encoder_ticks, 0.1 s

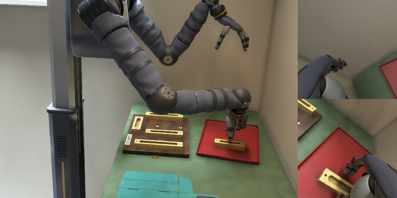R joints 39 22 -52 71 -108 62 125, 537 -62 50, 0 0 -100, 15 99 0, 44, tips 15 17 124, 24 76 125, 6 76 125, -10 40 66, -21 39 59. L joints 36 11 -5 117 12 -114 11, 542 223 331, 0 0 -100, -100 0 0, 96, tips 15 12 123, 21 -106 124, 4 -106 125, -13 -107 122, -28 -104 102. Torso joints 817. Camera 318 -1409 683, -7 93 -35, 100 8 4
2497,2299,1451,2861,825,2749,3474,44,15,17,124,24,76,125,6,76,125,-10,40,66,-21,39,59,2454,2178,1986,3383,2188,746,2172,96,15,12,123,21,-106,124,4,-106,125,-13,-107,122,-28,-104,102,817

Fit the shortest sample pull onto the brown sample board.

2489,2286,1449,2827,828,2731,3446,43,15,19,124,24,75,125,6,74,125,-10,41,65,-21,39,59,2454,2178,1987,3383,2188,746,2172,96,15,12,123,21,-106,124,4,-106,125,-13,-107,122,-28,-104,102,817
